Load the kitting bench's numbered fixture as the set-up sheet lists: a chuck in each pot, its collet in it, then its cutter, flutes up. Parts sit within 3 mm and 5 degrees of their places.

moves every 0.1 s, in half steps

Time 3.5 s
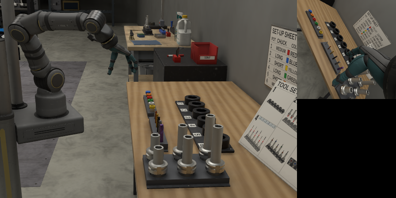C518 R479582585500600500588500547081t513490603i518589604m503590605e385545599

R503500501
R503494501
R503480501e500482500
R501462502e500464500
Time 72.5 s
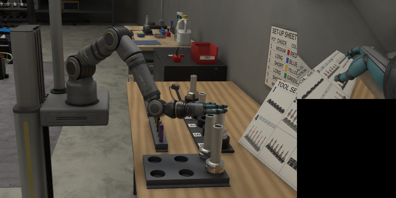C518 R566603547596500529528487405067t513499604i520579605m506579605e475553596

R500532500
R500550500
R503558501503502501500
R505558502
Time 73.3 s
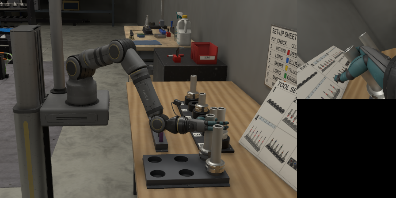C518 R568618548596500528528488405067t513499604i520579605m506579605e479563593

hold
hold
hold
Rt502515500i498487500m498487500
Rt503527501i498483500m497488502
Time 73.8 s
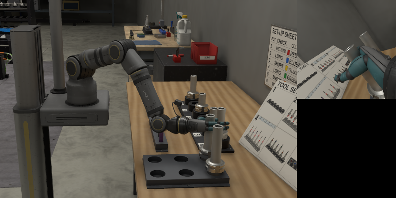C518 R569618548596500528528489405061t513502604i520576605m505576605e480564593

Rt503528499m498484498
Rt504532492i499493500m500483495
Rt505533485i499495500m501483494
Rt505530482i499495500m501484493
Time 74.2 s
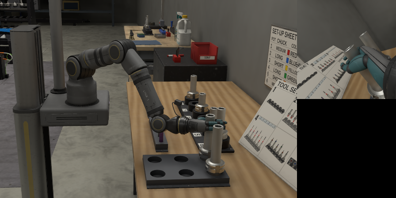C518 R569618548596500528528489405004t518541599i518561605m504554601e480564593

Rt504525479m500485491
Rt504519481m500486490
Rt503517479i501500500m500488489
Rt502515481m500489489
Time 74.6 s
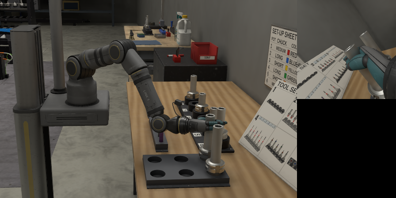C518 R569618548596500528528489405000t521559585i517562606m504536590e480564593

Rm500490488
Ri501496499m501492487
Ri500494499m502493487
Ri500494499m502494487
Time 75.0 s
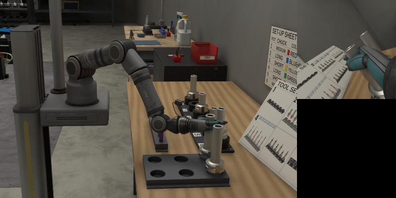C518 R569618548596500528528489405000t520560584i518562605m505527575e480564593

Ri499499500m500497490
Rm498496488
R497500499498500501500i498497501m497496487
Ri499495501m497497487
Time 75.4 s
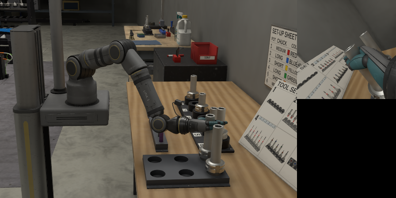C518 R569618548596500528528488405000t520560582i517564606m504527569e480564593

Ri499492500m498497488
Ri500489499m500498488
R499496503i500489498m503498488
R499482503
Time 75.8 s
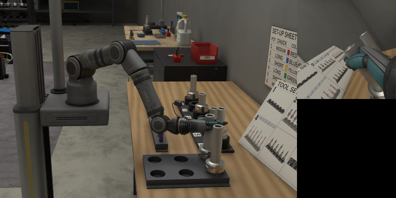C518 R569618548596500528528487405000t521560583i517563606m504526565e480564593

R498464501
R499444503
R495430509
R490420528499500503500
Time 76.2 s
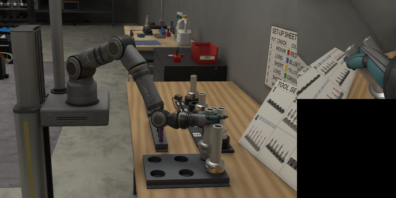C518 R569611548596498528528488405000t522560582i517562606m505526563e478559594

R483418551
R478424577496500502500
R479434598
R484444609496500500500
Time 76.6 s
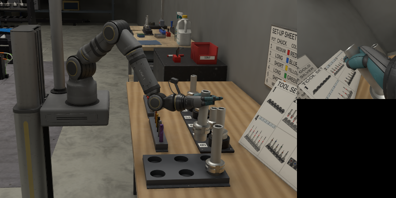C518 R565598561596498528527487405000t522560582i517562606m505525563e472545602

R489452618
R497462621496498502500
R502468623496498502500
R509474622
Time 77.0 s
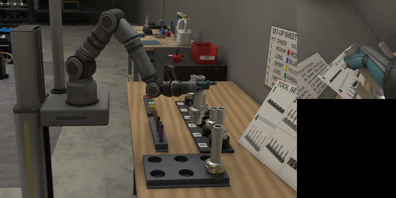C518 R564591583596497528527485405000t522560582i517562606m505525563e469537612

R515480622496498502500
R522488623496498502500
R528494621496500500500
R535500618
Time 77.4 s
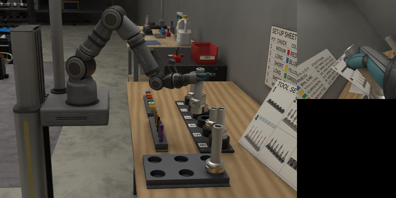C518 R568589606596495528527483405000t522560582i517562606m505525563e470535620

R540506614496500502500
R546518609495498504500
R550528603495498504500
R547538584
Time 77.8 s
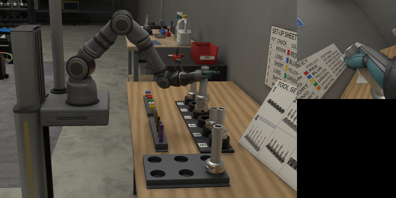C518 R577593627596495528527481406000t522560582i517562606m506525562e478541626

R539544562496500502500
R524544535
R510538513
R501520502497500503500
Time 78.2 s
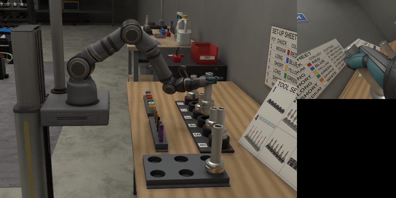C518 R582602636596494528527480406000t522560582i517562606m506525563e486551630

hold
hold
hold
R497494499498500505500
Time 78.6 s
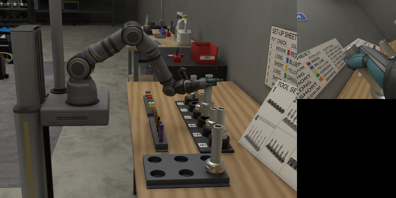C518 R582603636596494528527479406000t522560582i517562606m506525562e487552630

R499496498
R501504497
R503514497
R501520497
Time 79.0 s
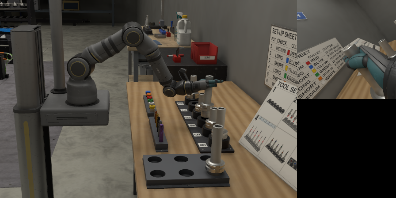C518 R583605636596495528527479406000t522560582i517562606m506525562e488553630

R499516498
R497508499
R497500499500500504500
hold
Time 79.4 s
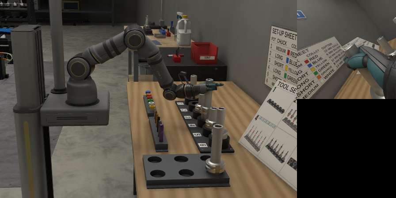C518 R583608636596495528527479406000t522560582i517562606m506525563e489555630

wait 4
R497492497
hold
hold
hold
R497502499
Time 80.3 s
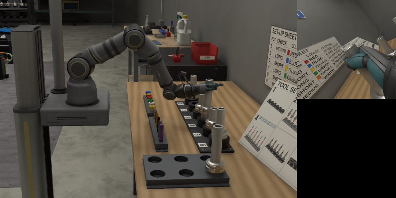C518 R583608636596495528527480406000t522560582i517562606m506525563e489555630

R497512499
R497520499
R497522499
R497520499
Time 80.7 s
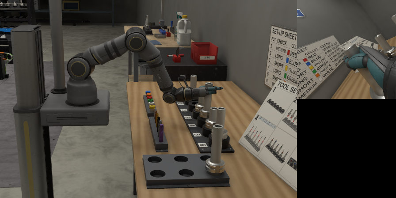C518 R583613636596495528527480406000t522560582i517562606m506525563e491558630

R497518499
hold
hold
R498500496
hold
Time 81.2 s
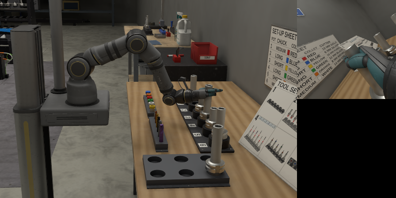C518 R583615636596495528527479406000t522560582i517562606m506525563e492560630

hold
Rt498485514i500513500m500502510
Rt498474518i499518500m500504513
Rt498475515i499519499m499505513
Rt497470510i500515497m499507512
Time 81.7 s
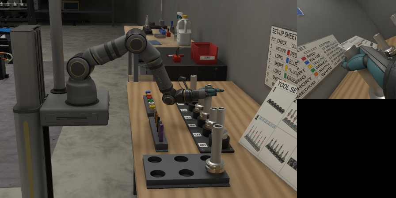C518 R582614635596496528527479406000t521540598i517578606m505528575e491559630

R500504500501500497500t499469507i501503499m499509512
Rt500468504i501497500m499510511
Rt501476501m499511511
Rt501486500i500497501m499512510
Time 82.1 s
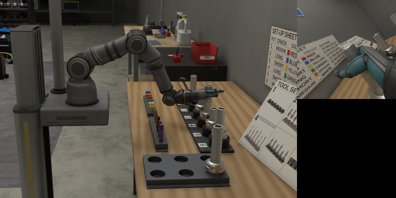C518 R582615635596495528527479406042t520506604i518580605m504539589e492560630

R500500500t501494500m500513509
Ri500499500m500515508
Rt501499500m500516507
Rm500516505
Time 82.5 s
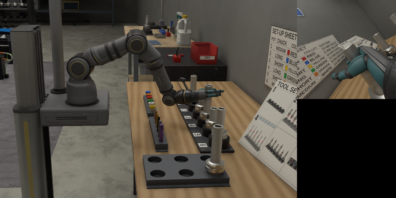C518 R582615635596495528527479406056t521499604i518579605m504557601e492560630

Rm500517504
Rm500515502
Rm500511502
R504500500
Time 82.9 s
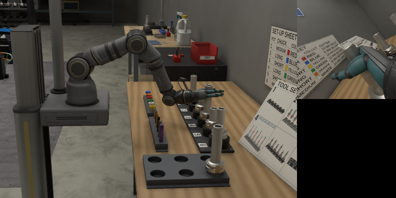C518 R582615635596495528527479406066t521499604i518579605m504576605e492560630

hold
hold
hold
R503482501t491501500i502500500m502500500
R503460501
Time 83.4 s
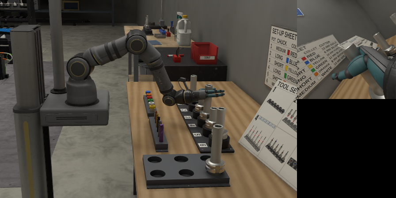C518 R583615635596495528527480406067t519499604i518579605m504578606e492560630

R502436499i502500500
R500428500
R501432497
R500444489
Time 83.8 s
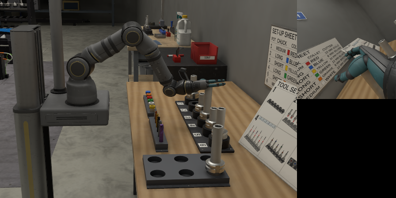C518 R583604635596495528527480406066t513500604i520579605m506578606e487551629

R494458461501500502500
R491466432
R487472403503502501500
R486478386503502501500
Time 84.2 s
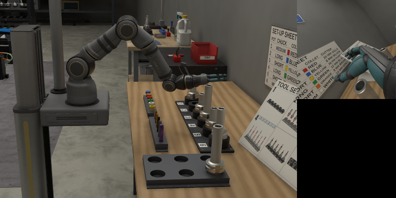C518 R581595625596495528527480406066t513500604i520579605m506578606e482545625

R484486376503502503500
R483492373
R483496373501502502500
R483498373501502502500
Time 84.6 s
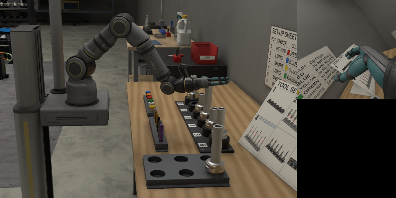C518 R578593601596496527526482405066t513500604i520579605m506578606e477542617

R483500374502502504500
R483502374503502503500
R483504373
R481506373501502502500
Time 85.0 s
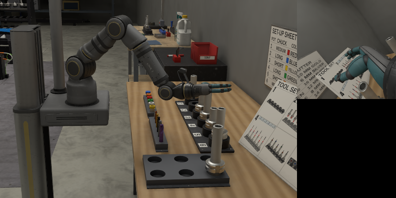C518 R575594576597497526525484405066t513500604i520579605m506578606e476544609

R482508375502502504500
R483508374
R483510374503502503500
R482512375
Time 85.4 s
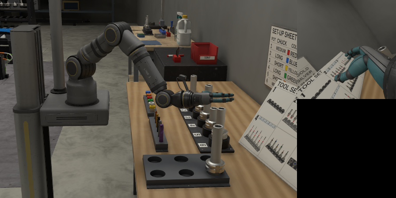C518 R572595552597499525525485404066t513500604i520579605m506578606e475550600

R482514375
R483516379501502502500
R485518393502504504500
R487518414
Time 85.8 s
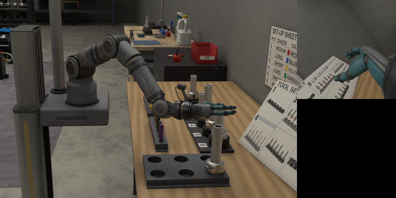C518 R569599529597500524524487404066t513500604i520579605m506578606e474560590

R492520445
R496520471
R500512489
R501506497
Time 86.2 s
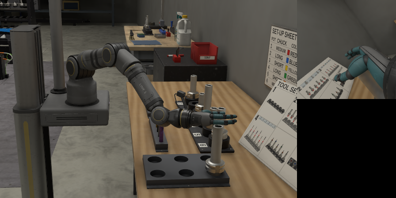C518 R568602521597500524524487404066t513500604i520579605m506578606e474566586

hold
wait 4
R501498502
hold
hold
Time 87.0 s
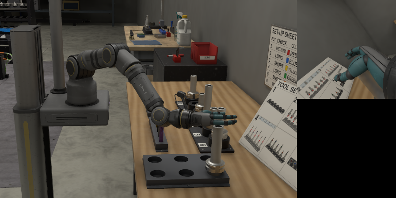C518 R568602521597500523523487404066t513500604i520579605m506578606e474566586

R501516502
R501532502
R500550500
R500558500
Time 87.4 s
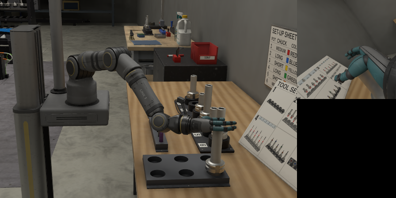C518 R568609521597500523523487404066t513500604i520579605m506578606e475570585

R503558503
R508550503
R515532504503500501500
R518516506
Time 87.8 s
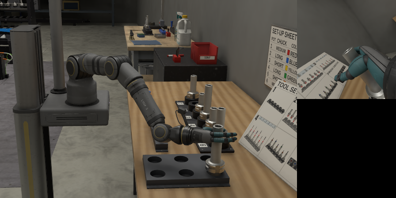C518 R570618522597500524523488404066t513500604i520579605m506578606e476578584

R515504504
hold
hold
hold
Rt502513500i498487500m498487500
